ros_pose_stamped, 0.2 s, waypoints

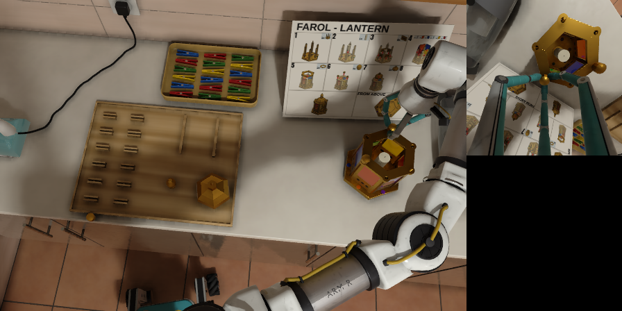R 445 -746 1063, 0 0 -100, 9 100 0, 14, tips 0 -13 198, 12 7 199, -11 7 199. Base. Camera 63 -264 2041, 36 -6 -93, -16 -99 0
pose: {position: {x: 0.4448, y: -0.7457, z: 1.0628}, orientation: {x: -0.044, y: -0.999, z: -0.002, w: 0.001}}
gripper: {position: 0.0143}
thumb: {thumb_x: 0.0000, thumb_y: -0.0132, thumb_z: 0.1979}
index: {index_x: 0.0119, index_y: 0.0073, index_z: 0.1988}
middle: {middle_x: -0.0114, middle_y: 0.0072, middle_z: 0.1987}
base: {forward: 0.0000, left: 0.0000, turn_left: 0.000}

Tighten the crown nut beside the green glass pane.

pose: {position: {x: 0.4449, y: -0.7456, z: 1.0639}, orientation: {x: -0.136, y: -0.991, z: 0.000, w: 0.002}}
gripper: {position: 0.0518}
thumb: {thumb_x: 0.0000, thumb_y: 0.0209, thumb_z: 0.1828}
index: {index_x: -0.0345, index_y: -0.0183, index_z: 0.1699}
middle: {middle_x: 0.0308, middle_y: -0.0203, middle_z: 0.1720}
